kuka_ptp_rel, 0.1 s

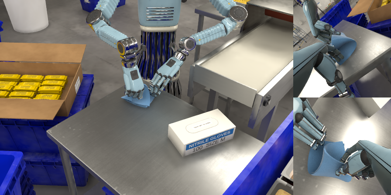R joints 55 36 -42 71 57 -86 3, 555 -157 56, -56 -34 -75, 64 39 -66, 0, tips 19 77 126, 21 95 126, 7 64 81, -9 62 62, -21 61 54. L joints 51 47 -73 106 33 -37 39, 473 -16 25, -8 1 -100, -67 74 6, 108, tips 16 -23 126, 25 -155 127, 6 -155 127, -11 -156 122, -28 -156 103. Torso joints 389. Camera 1676 -138 881, -79 3 -61, 4 100 0

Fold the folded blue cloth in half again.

R: PTP_REL {A1 0.89, A2 -0.88, A3 -0.43, A4 -1.82, A5 0.64, A6 0.66, A7 -4.26}
R: SET_middle({middle_x -0.1, middle_y -1.4, middle_z 0.1})
R: SET_ring({ring_x -0.8, ring_y 1.0, ring_z -0.5})
R: SET_little({little_x -0.4, little_y 1.1, little_z -1.1})
